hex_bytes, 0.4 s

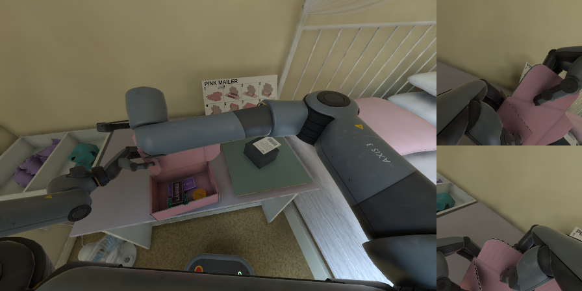R -214 354 337, -14 99 -3, -30 -2 95, 0, tips 17 37 123, 24 50 125, 6 51 123, -13 51 120. L -239 416 312, 93 31 19, 20 1 -98, 26, tips 16 -24 123, 25 -67 125, 6 -67 124, -14 -66 121. Base. Head 3 48. Camera 1361, 0 74 67, 100 0 0

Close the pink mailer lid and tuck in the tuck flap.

800800800800800800FFF8008008008008008008008008008008008007F87C57E0800800800F6380B7577D87F28687E08008447F3800800800800800800800800
